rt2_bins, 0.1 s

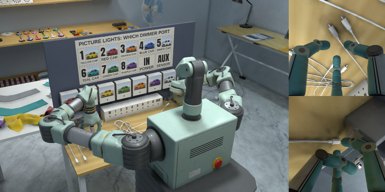R 632 -461 27, 39 -54 -74, 44 -60 67, 28, tips 0 28 101, 16 9 147, -17 10 146. L 533 195 57, 0 0 -100, 68 73 0, 32, tips 0 25 146, 21 -12 146, -21 -12 147. Base. Camera -626 583 924, 76 -45 -47, -51 -86 0

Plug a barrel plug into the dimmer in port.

0 128 128 125 128 128 128 204 128 128 128 128 128 128 128 128 128 128 128 128 128 128 128 195 128 128 128 128 128 128 128 128 128 128 128 128
